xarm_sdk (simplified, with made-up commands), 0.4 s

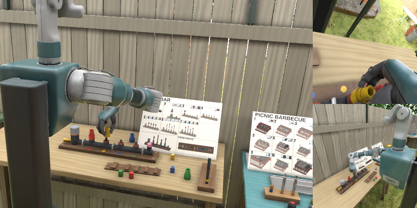R 524 -20 111, 0 0 -100, -76 65 0, 24, tips 15 26 124, 24 66 125, 6 65 125, -10 43 56, -22 42 51. Base. Camera -869 -568 745, 93 20 -30, 22 -97 5
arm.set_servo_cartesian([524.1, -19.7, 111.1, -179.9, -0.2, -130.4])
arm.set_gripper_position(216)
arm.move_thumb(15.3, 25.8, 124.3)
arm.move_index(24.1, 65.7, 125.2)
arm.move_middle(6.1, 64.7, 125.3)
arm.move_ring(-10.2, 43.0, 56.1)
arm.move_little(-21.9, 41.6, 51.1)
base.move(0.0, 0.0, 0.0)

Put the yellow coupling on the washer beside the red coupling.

arm.set_servo_cartesian([525.0, -16.2, 105.8, -179.9, 0.3, -129.9])
arm.set_gripper_position(84)
arm.move_thumb(15.5, 38.8, 121.3)
arm.move_index(23.3, 60.1, 123.9)
arm.move_middle(5.8, 56.9, 122.3)
arm.move_ring(-10.7, 42.6, 55.6)
arm.move_little(-21.4, 41.4, 51.6)
base.move(0.0, 0.1, 0.0)
